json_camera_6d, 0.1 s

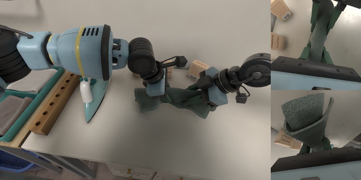R 184 25 474, -53 35 77, -15 86 -50, 34. L 120 17 481, 51 50 70, -15 85 -50, 36. Base. Head 9 49. Camera 1282, 0 -66 -75
{"right": {"position": [0.184, 0.025, 0.474], "rotation": [0.834, 0.377, 0.403, -0.146, 0.856, -0.497], "gripper": 0.034}, "left": {"position": [0.120, 0.017, 0.481], "rotation": [0.845, -0.153, -0.512, -0.148, 0.854, -0.499], "gripper": 0.036}, "base": [0.000, 0.000, 0.000], "head": [0.152, 0.849]}

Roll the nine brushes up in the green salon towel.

{"right": {"position": [0.185, 0.017, 0.479], "rotation": [0.834, 0.352, 0.426, -0.146, 0.884, -0.443], "gripper": 0.032}, "left": {"position": [0.122, 0.009, 0.485], "rotation": [0.841, -0.131, -0.525, -0.146, 0.879, -0.453], "gripper": 0.032}, "base": [0.000, 0.000, 0.000], "head": [0.154, 0.849]}
